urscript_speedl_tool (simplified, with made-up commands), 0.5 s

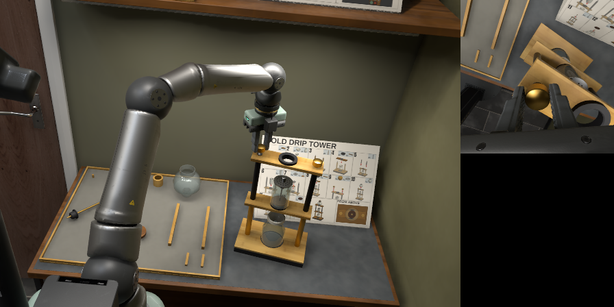R 151 742 1069, 0 100 0, 91 0 42, 27. Base. Camera 1910, 5 59 81, 100 -8 0

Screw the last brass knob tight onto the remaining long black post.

speedl(in_tool([-0.001, -0.001, 0.001, 0.00, 0.01, 0.89]), a=5)
rq_move(255)
set_base([0.000, 0.000, 0.000])
